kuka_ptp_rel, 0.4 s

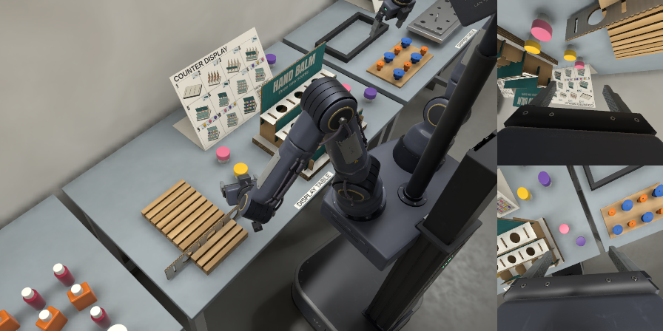R joints -2 4 -7 95 -21 69 6, 434 -336 329, 20 -3 -98, -15 -99 0, 110. L joints 31 7 -49 125 62 66 33, 291 427 194, 75 -31 -58, 39 92 1, 91. Torso joints 582. Base. Camera -310 854 1183, 50 -38 -78, -61 -79 0

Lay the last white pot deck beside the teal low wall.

L: PTP_REL {A1 14.42, A2 16.05, A3 0.74, A4 0.69, A5 20.80, A6 10.52, A7 -14.22}
